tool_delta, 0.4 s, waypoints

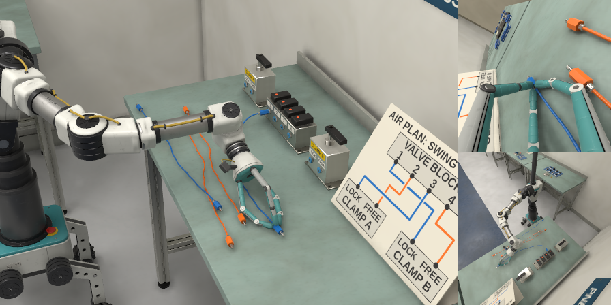R 100 1056 1260, 40 45 -79, -20 89 41, 6, tips 0 -10 199, 9 2 198, -9 2 199. Base. Camera 1947, -1 56 83, 100 1 0

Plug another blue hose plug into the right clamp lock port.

R500474487500500500494t500507498i493498497m509498497 B500500500
